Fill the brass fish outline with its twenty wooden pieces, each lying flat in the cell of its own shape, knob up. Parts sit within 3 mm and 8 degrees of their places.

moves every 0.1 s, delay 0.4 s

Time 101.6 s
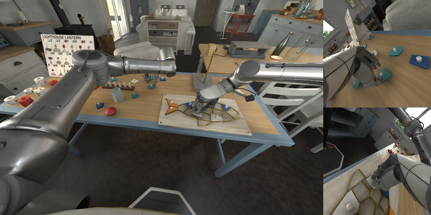C546 R546597344486598511402487486001t517541634i526555635m507560636r489547560e635524286 L481600414493600504587508451036t514475634i526423636m506424635r489457571e436542344 E507545

R499505498500496502500t497509497 L497511499t501496500i500506500m500505500
R500506499499498501500t497509497 L498510500t501494500i500506500m500506500
R500504499t497508497 L499506500500500499500t501494500i500506500m500506500
R500502498t496508497 L499503499i500506500m500505500
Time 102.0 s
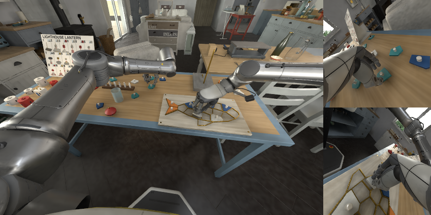C546 R546598344485598511402487484001t517540634i526555635m507560635r489547560e635524286 L481601415493600504587508451034t514475634i526425636m506425635r489457571e436542344 E507545

R500501497t496508497 L499501498t501495500i500506500m500506500
R500500497t496508497 Lt501495500i500506500m500506500
R500500498499500499500t496508497 Lt501495500i500506500m500506500
R499501499496500497500t496508497 Lt501494500i500506500m500506500
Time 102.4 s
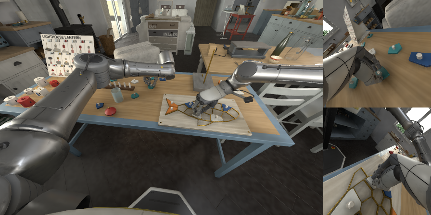C546 R547600343484598509403485481001t517541634i526555635m507560636r489547560e635527287 L480605415494600504587507451018t516468635i526434636m506433636r489457571e436545344 E507545

R498502501494500495500t496508498e489497514 Lt501493499i499502499m500506499
R497503502493500495500t496509497m499492496 Lt501492499m500501499
R497502502495500496500t497511497i499497499m499491496 Lt502491499
Rt496508497i499498499m499492496 Lt501496499i500502499m500502499
